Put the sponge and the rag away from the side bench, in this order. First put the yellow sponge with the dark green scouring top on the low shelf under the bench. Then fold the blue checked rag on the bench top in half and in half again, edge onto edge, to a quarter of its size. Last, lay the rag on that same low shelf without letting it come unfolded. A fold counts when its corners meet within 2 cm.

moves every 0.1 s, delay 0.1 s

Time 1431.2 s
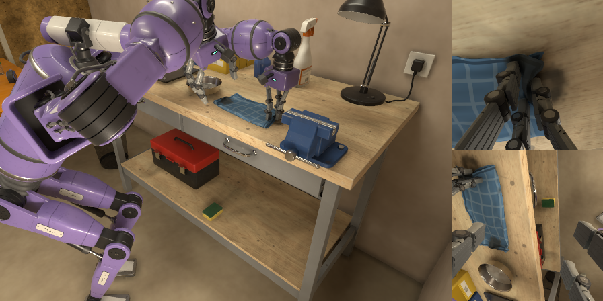C533 R493578457517590539416534458102e448552362 L543618490497600503571504429009e477568536

L497504504
L498503503
L499503502500500500500
hold
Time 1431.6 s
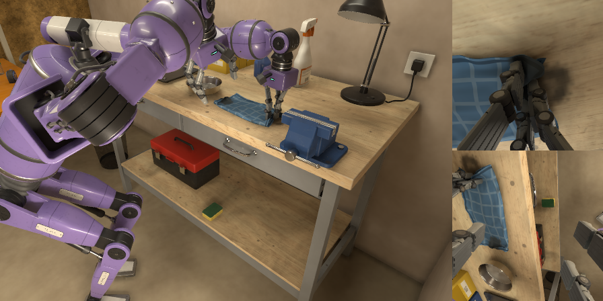C533 R493578457517590539416534458102e448552362 L542618491497600503571505429001e476568538

hold
hold
L499500502
L498496503499500499500
L497491503498500498500
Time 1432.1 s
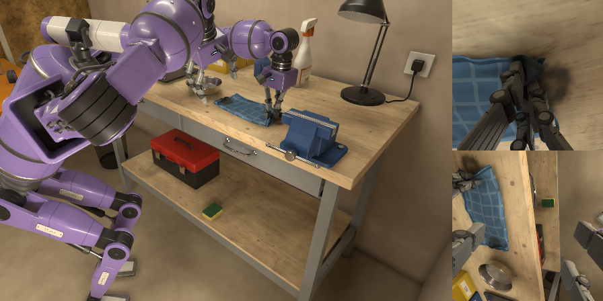C533 R493578457517590539416534458102e448552362 L542618492497600503570505429000e476568538

L496486504498500498500
L495484505
L494485506499500499500
L494485507
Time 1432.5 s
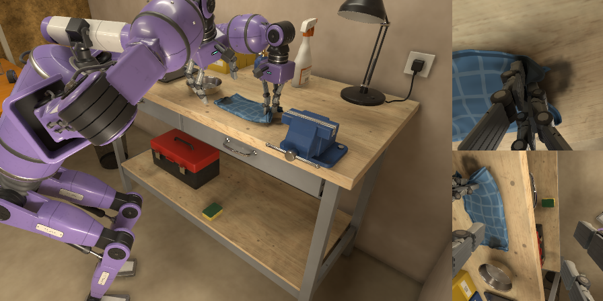C533 R493578457517590539416534458102e448552362 L540613493499600501570501429000e474566543

L493485508
L494487507
L495491504
hold
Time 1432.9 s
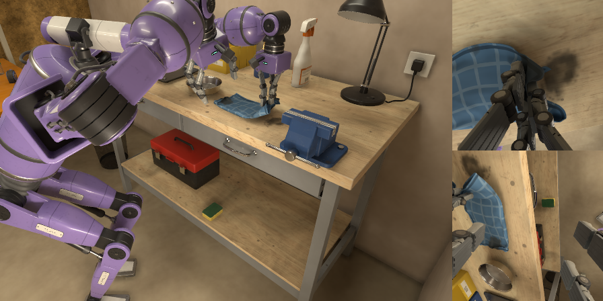C533 R493578457517590539416534458102e448552362 L537606497500600500571500429000e472563547

L499499501
hold
hold
hold
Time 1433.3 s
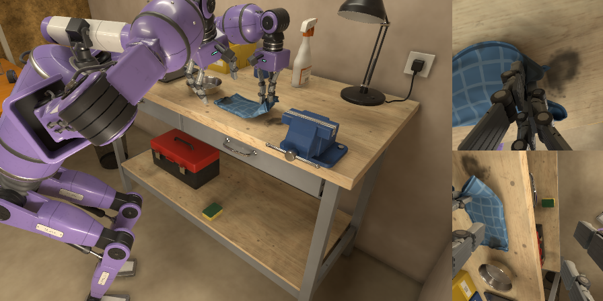C533 R493578457517591539416534458102e448552362 L537605497500600500571500429000e472563548

hold
hold
L500499500
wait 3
L496497503
L492493507
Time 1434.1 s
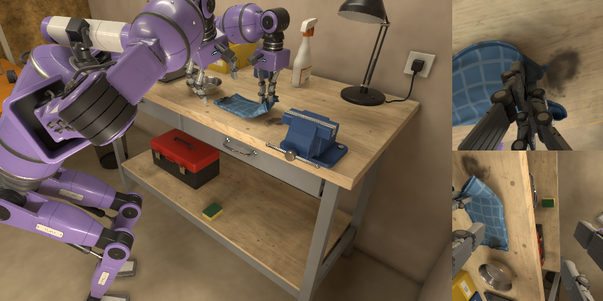C533 R493578457517591539416534458102e448552362 L537605497500600500571500429000e472563548

L488489512
L486487515
L484489516e489491519
L483491517e488492520
